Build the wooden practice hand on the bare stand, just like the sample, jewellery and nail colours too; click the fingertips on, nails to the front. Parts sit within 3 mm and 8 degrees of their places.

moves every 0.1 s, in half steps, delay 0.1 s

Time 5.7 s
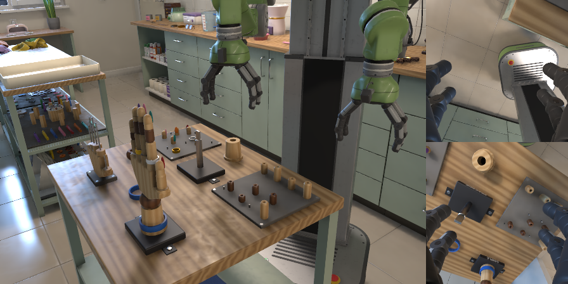C525 R506574475501600500590499457104t518440647i518560647m482560647r482440647e528535545 L584593449501600500421501562104t518560647i518440647m482440647r482560647e620549514

R378480499t500505500i500489500m500489500r500511500e459488460 L385500552500536502500t500495500i500511500m500511500r500489500
R378480499t500506500i500489500m500489500r500511500 L385500554502536502500t500494500i500511500m500511500r500489500
R376480499t500507500i500489500m500489500r500511500 L388502558502534502500t500493500i500511500m500511500r500489500
R376480499t500508500i500491500m500491500r500509500 L390504563501534504500t500492500i500511500m500511500r500489500e457504482
R378480499t500509500i500496500m500496500r500504500e435468461 L395506569501536504500t500491500i500512500m500512500r500488500e453508487
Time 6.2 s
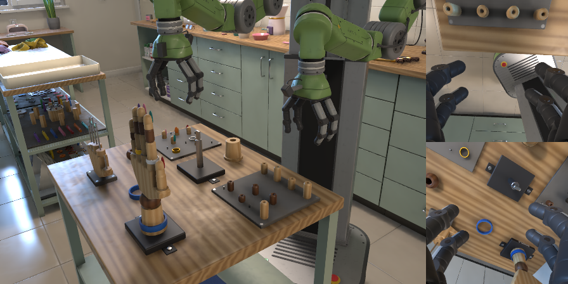C525 R471569474501600500590499457078t518449647i518543647m482543647r482457647e516530534 L552593464501600499446501584078t518551647i518457647m482457647r482543647e614548509

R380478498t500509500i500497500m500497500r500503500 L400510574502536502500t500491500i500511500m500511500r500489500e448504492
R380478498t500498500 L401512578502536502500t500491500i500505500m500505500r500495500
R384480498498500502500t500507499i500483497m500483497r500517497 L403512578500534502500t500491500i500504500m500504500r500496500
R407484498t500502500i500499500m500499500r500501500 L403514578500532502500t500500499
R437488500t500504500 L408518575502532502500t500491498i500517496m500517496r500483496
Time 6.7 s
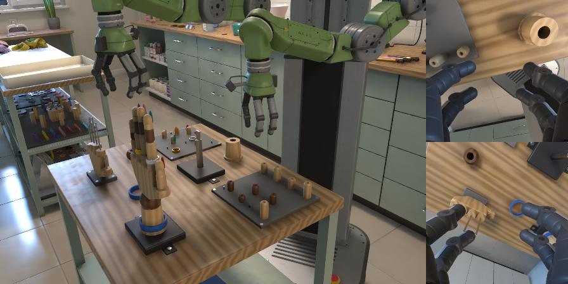C525 R439564474501600500590499457058t518458647i518533646m482533646r482467646e496521524 L525597484501600499476501597053t518537647i518468647m482468647r482532647e599548507

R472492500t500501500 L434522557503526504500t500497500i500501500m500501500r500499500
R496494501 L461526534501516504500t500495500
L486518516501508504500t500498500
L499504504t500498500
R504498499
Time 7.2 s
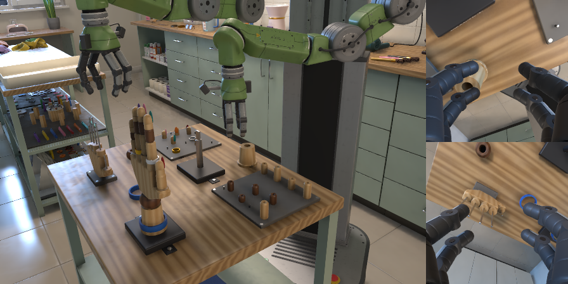C525 R433563474501600500590500457062t518461647i518539647m482539647r482461647e490519522 L511603496501600500493500600046t518532646i518470647m482470647r482530647e587548508

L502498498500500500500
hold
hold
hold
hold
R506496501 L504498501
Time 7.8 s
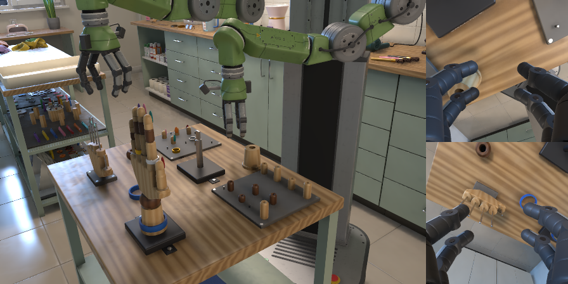C525 R432563474500600500590500457062t518461647i518539647m482539647r482461647e490519522 L511602495501600500493500600045t518531646i518470647m482470647r482530647e587548508

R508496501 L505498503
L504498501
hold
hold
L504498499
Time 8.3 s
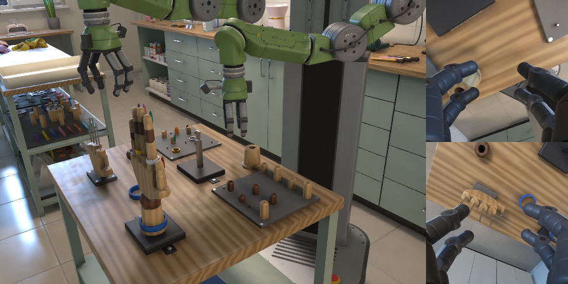C525 R433563474500600500590500457062t518461647i518539647m482539647r482461647e490519522 L512602495500600500493500600045t518531646i518470647m482470647r482530647e587548508

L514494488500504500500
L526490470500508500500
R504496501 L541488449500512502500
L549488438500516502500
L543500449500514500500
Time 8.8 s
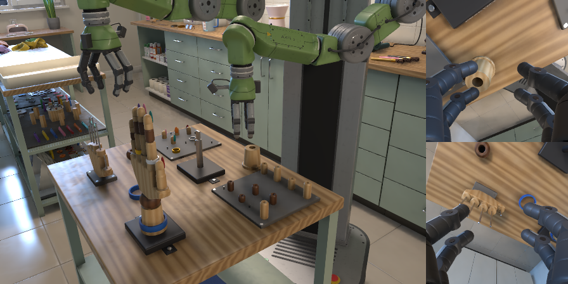C525 R433563474500600500590500457062t518461647i518539647m482539647r482461647e490519522 L518600487499600500500500600045t518531646i518470647m482470647r482530647e591549507

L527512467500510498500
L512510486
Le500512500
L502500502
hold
